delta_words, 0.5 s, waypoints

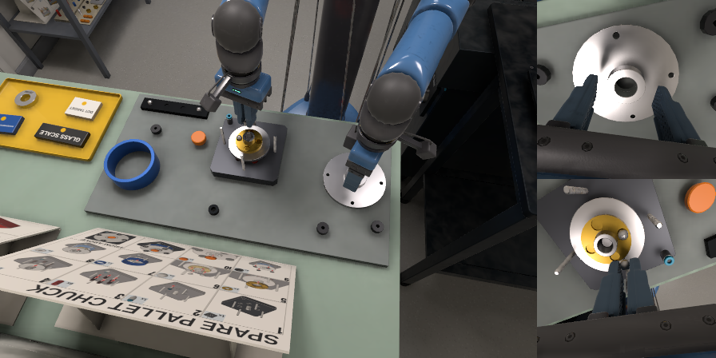R -54 562 438, -1 100 0, -90 -1 43, 10. L 180 604 328, 0 100 0, -53 0 -85, 65. Base. Camera 659, -1 89 46, 100 1 0

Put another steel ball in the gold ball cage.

R right 10 near 5 ccw 5 close 10 L right 0 B500500500
